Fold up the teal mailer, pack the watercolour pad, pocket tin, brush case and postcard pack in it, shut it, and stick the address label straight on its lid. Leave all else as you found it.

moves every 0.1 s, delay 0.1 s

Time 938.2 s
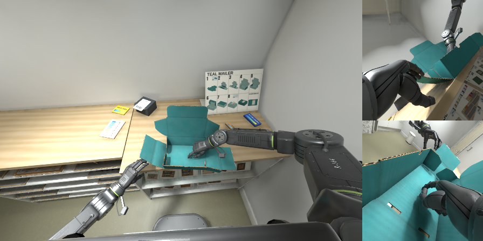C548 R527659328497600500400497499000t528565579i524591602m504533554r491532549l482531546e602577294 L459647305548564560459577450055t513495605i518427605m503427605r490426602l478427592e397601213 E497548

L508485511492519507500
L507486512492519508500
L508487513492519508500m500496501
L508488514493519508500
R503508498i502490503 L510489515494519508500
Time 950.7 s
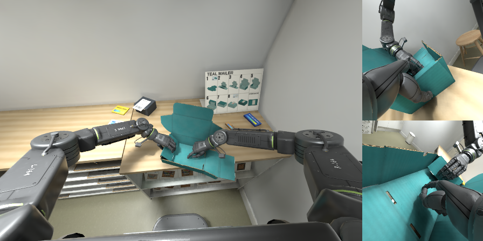C548 R526659328497600500400497499000t528565579i525592602m504533554r491532549l482531546e602577294 L484651332524597493406525525040t513483604i518431605m503430605r490431602l476435592e413580292 E497548

L498497500499500494500t500497499i500508499m500506499l500503500
Lt500496499r500501500
Ri501482504
Ri501481504 L499500500t500496500i500507500m500504500l501502500
Lt500495499m500505500r500501500
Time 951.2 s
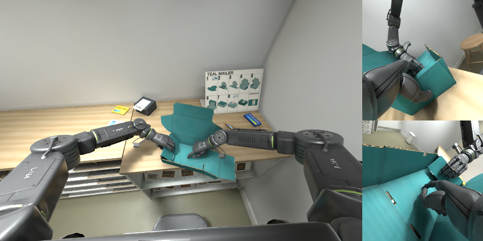C548 R526659328497600500400497499000t528565579i525592601m504533554r491532549l482531546e602577294 L484650332530595492408531525035t513481604i518434605m503433605r490432602l476438592e412582291 E497548

Lt500493499i499508500
Lt500492498i499509499m500506499r500501500l500502500
Ri500480504 Lt501491498i499510499m500506499r500501500
Lt501489497i500510498m500507498r500502500l500502500
Ri500480505 Lt501488497i500511498l500501500
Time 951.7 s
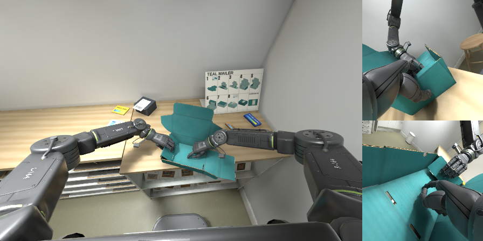C548 R527659328497600500400497499000t528565579i524592601m504533554r491532549l482531546e602577294 L484650332530595492408531525031t513479604i517436606m503435606r490434602l477439592e412582291 E497548

Lt501487497i500511498r500502500
Lt501486497i500512498m501507499r500502500
Ri500481505 Lt501485496r500502500
L499501501500500502500t501483495i499513497m500508498r500502500
Ri500482504 L498502501501500504500t501482495i499514497r500502500l500501500
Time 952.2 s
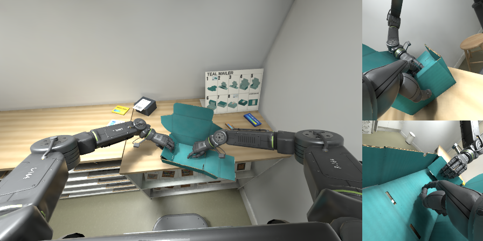C548 R527659328497600500400497499000t528565579i524592603m504533554r491532549l482531546e602577294 L484650332530595492408531525030t513478604i518436605m503436606r490436602l477440592e413582291 E497548

Lt501481494i499515497m500509498r500503500
Ri501483504 L499502501t502481494l500502500
Lt502480494i500516497
Ri501483504 Lt502479493i500517497m500510498r500503499
Ri501482504
Ri501482503 Lt502477491i499518495m500511497r500504499l500502500
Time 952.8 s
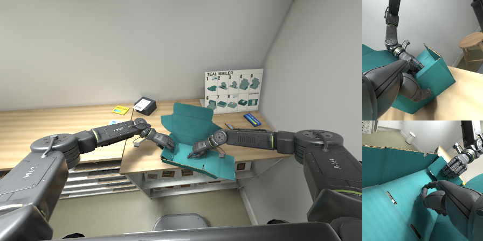C548 R526659328497600500400497499000t528565579i524592602m504533554r491532549l482531546e602577294 L484650332527596493407528525028t513477604i518437606m503436606r490437602l477440592e413581292 E497548

hold
Ri501483503 Lt502475490i499519495r500503500
hold
Lt502474489i499520495m501511497r500504500l501503499
Ri501482504 L498503501500499502500
L497504502501499505500
L496505502501499506500
hold
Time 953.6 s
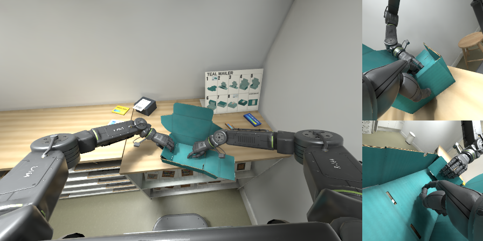C548 R526659328497600500400497499000t528565579i524592602m504533554r491532549l482531546e602578294 L484650333525597493407526525027t514476603i518437605m504436605r490437602l478441591e413580292 E497548

Ri502482504
Lt502475490m500512497r500505499l500502500
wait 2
Ri502481505 L497504502500499501500t501482494i500515497m500509498r500503500l500501500
L497503502500499500500t500495499i500504500m500503500r500501500
L498502502499499499500t500501500i500499500m500499500r500499500l500499500
L499501502499499498500t500501500i499499500m500499500r500499500l500499500
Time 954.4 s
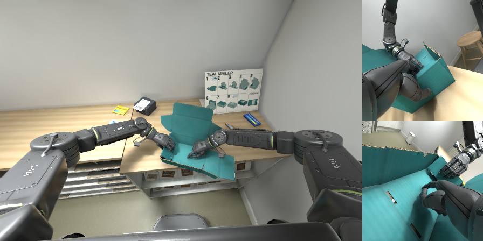C548 R526659328497600500400497499000t528565579i524592602m504533554r491532549l482531546e602578294 L483650333524597493407525525031t514477604i518434606m504434606r490435602l478439591e413580292 E497548

Ri502482504 L501499502499500497500t500502500i499499500m500499500r500498500l500498500
L503498501499500497500t500502500i500499500m500499500r500498500l500498500
L503497501499500497500t500504500i500497500m500497500r500496500l500496500
L503497500r500497500
Ri501483504 Lt500503500m500497500
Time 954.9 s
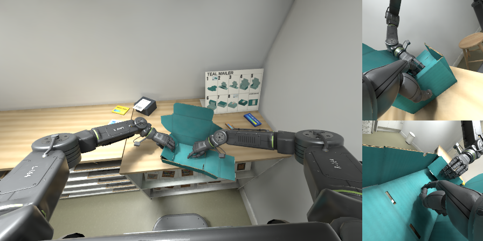C548 R527659328497600500400497499000t528565579i525592602m504533554r491532549l482531546e602577294 L485649333528596492408529525039t514482604i518430606m504430606r490431602l478435591e413581292 E497548

L501499499500500499500t500501500r500501500
Ri500483503 Lt499501500i500499499m500500499r500502500l499499500
Lt499495500i500503500m500503500r500504500
Lt499493499m500503499
Li500504500r500501500
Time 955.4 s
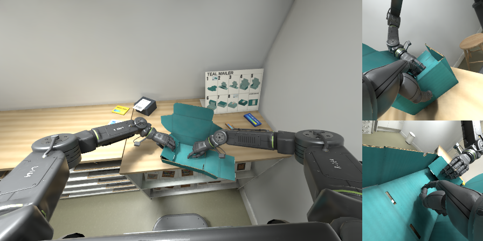C548 R527659328497600500400497499000t528565579i525592602m504533554r491532549l482531546e602577294 L485649333529595492408530525038t513481604i518431605m504430605r489433602l477434591e413581292 E497548

Lt500493499i500504500m500503500r500501500
L501499500t501492499i500504500r500502500l500501500
Ri500483504 Lt501494499r500501500
Lt500496500i500502500
Lt500498500i499500500r500501500
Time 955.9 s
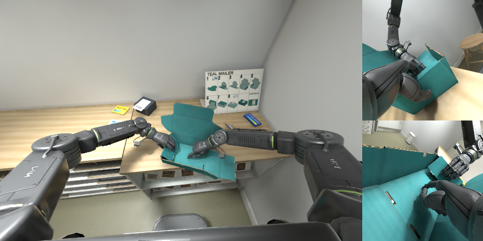C548 R527659328497600500400497499000t528565579i524592602m504533554r491532549l482531546e603577294 L485649333529595492408530525035t513480604i518433606m504433605r489434602l477435591e414581292 E497548

L502499499t500498500
Ri500484504 L503499498t500499500i501500500m500499500r500501500
L505498497500500499500t500500499i501499500r500499500l500499500
L506497497t500500499i501498500m500498500r500498500l500498500
L506497497t500500499i500498500m500497500r500497500l500497500
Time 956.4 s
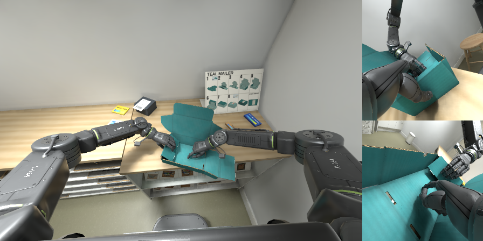C548 R527659328497600500400497499000t528565579i524592602m504533554r491532549l482531546e602577294 L486649332529595492408530525040t513484604i518431606m504431605r489433602l477434591e413581291 E497548

Lt501500500i500497500m500497500r500496500l500496500
L503498498i500497500m500497500
Ri500484504 Lt501497500r500499500
Lt501495500
Lt500498500i499499500m500501500
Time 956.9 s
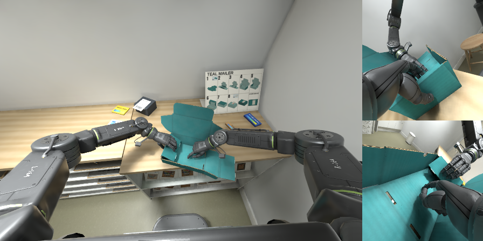C548 R527659327497600500400497499000t528565579i524592602m504533554r491532549l482531546e602577294 L487648332530595492408531525049t513489605i518427606m504428605r489430602l477430591e413581292 E497548

Lr500503500l500501500
R503505498 Lt500493499i499502500
R502501498i500485504 Lt501487499i500506500m500503500
R500493499 Lt501481496i500509499m500504499
R499485499e500485507 Lt501484497r500503499
R496475495501503497500 Lt500490498m500504499l500503500
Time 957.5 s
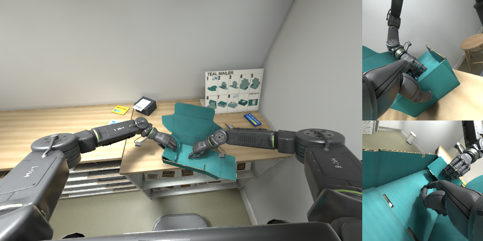C549 R526656327499600500400499498000t528565579i524579606m504533554r491532549l482531546e602575294 L487648332529595492408531525032t513477603i518433605m504432605r489433602l477431591e413581291 E497548

R492467488500508498500i500503500 Lt499499500m500503500r500501500l500505500
R489461482500512499500i500512497 Lt499502501i500502500
R487458480500514500500i500513496
R484460478500515500500i500510497 Lt500501500i500501500l499502500
R481466476499516500500i500505498 Lt500501500
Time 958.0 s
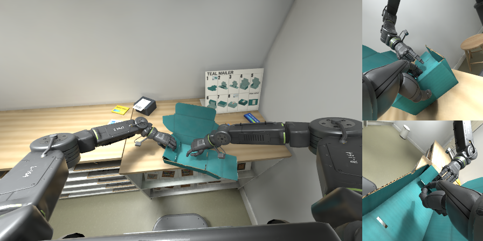C549 R523642321500600501401500513000t528565579i524590603m504533554r491532549l482531546e606564294 L487647332529595492408531525034t513480604i517433605m504433605r489434602l477436591e413580291 E497548

R474476473499517500500 Li500501500m500500501
R468486471500517501500 Li500500501
R463492470500517501500
R461496470500518501500 Lt500501500
R462498472500517501500
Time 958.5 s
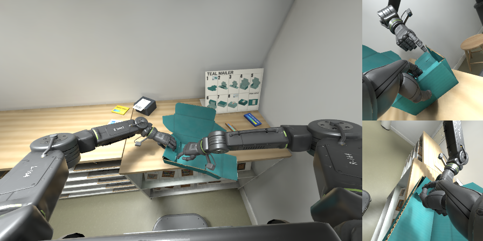C549 R510636310501600499406501535000t528565579i524592602m504533554r491532549l482531546e603571295 L487647332530595492408531525035t513480604i517433606m504433606r489434602l477437591e413580291 E497548

R464502475501516501500 Li500500499
R471510482501513501500 Lt500509500m499499499r500498500l500493500
R478520489501510501500 Li500499499r500497500
R485523495500507500500 Li500499500m499498500
R490522497500504500500e487516499 Lm500499500
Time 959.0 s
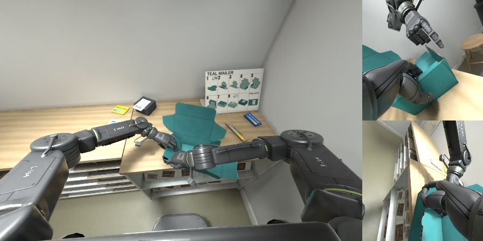C549 R499642304500600500414500551000t528565579i524592602m504533554r491532549l482531546e594584296 L487648332530595492408531525045t512489604i517431605m503431605r489431602l477430591e413580291 E497548

R494515498
hold
hold
hold
Lm500501500
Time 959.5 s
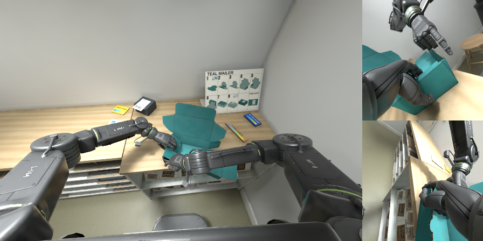C549 R498645303500600500415500552000t528565579i524592602m504533554r491532549l482531546e591586296 L487648332530595492408531525046t512490604i518431605m503431605r489431602l477430591e413581291 E497548

hold
Li500501500
hold
Li501502500
R501499499 Lm501501500
hold
L500500499
hold
Li499502500
hold
R500500500 L501500499500499500500t500499500i499501500m499500500r500505500l500504500
R501499502 L503500499t500492500i500504500m499502500r500506500l500505500
R502499504 L504500498500498500500t501491500
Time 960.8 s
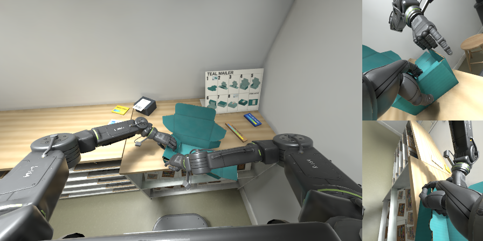C549 R498645303500600500415500552000t528565579i524592602m504533554r491532549l482531546e592586296 L487648332530595492408531525045t513489604i518432605m504431605r489433602l477432591e413581291 E497548

R503499506 L506500498i500504500m500502500r500501500
R503500506 L505500498500498500500t500494500i500504500m500503500r500501500l500503500
Li500504500m500503500r500501500l500503500
Lt500493499i500505500m500503500l500503500
Li500505500m500503500l500503500
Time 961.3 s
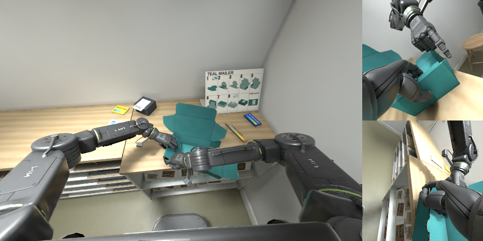C549 R499645306500600500415500552000t528565579i524592602m504533554r491532549l482531546e593585296 L489648331530595492408531523034t513482604i518436605m503435605r489436602l477437591e413581291 E497548

Lt500495499r500501500l500503500
Lt500497500
Lt500499500i500502499
Lt501500500
R500500500 Li500501500
